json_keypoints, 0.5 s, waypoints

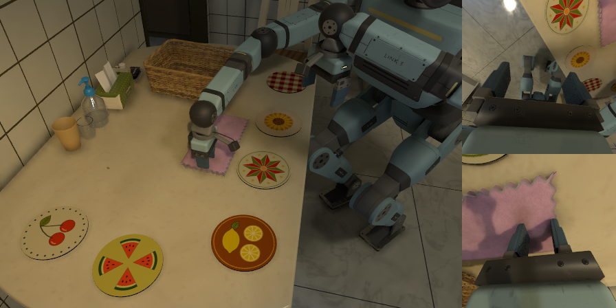R 813 -77 26, 0 0 -100, 76 65 0, 40. L 581 129 311, 0 0 -100, 0 -100 0, 94. Camera 1179 656 797, -39 -62 -68, -85 53 0
{"right": {"points": [813.1, -76.9, 145.6, 790.3, -96.1, 25.6, 835.8, -57.2, 25.6]}, "left": {"points": [581.2, 129.1, 430.7, 581.2, 72.1, 310.7, 581.1, 186.1, 310.7]}}

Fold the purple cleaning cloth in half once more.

{"right": {"points": [812.1, -77.2, 133.9, 789.5, -96.3, 13.8, 835.0, -57.5, 13.9]}, "left": {"points": [581.0, 129.5, 430.7, 581.0, 72.5, 310.7, 581.0, 186.5, 310.7]}}
